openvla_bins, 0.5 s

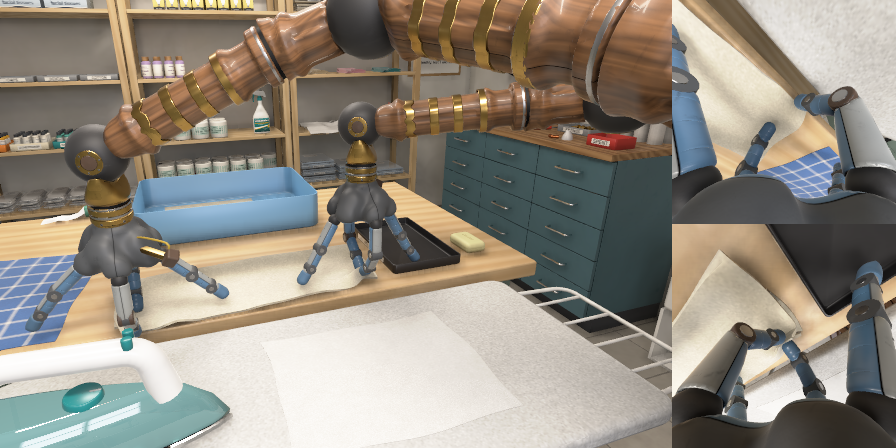R 53 87 907, 3 95 31, 41 27 -87, 1, tips 0 -11 175, 124 0 174, -1 10 174, -127 0 173. L -338 154 757, -2 89 45, 32 44 -84, 46, tips 0 34 178, 145 0 158, 0 -32 178, -145 0 158. Camera 424, -2 -94 -35

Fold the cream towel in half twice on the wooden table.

128 128 128 128 128 128 0 128 128 128 128 128 128 128 128 128 128 128 128 127 127 131 134 127 130 44 128 126 130 131 128 125 128 127 131 125 128 126
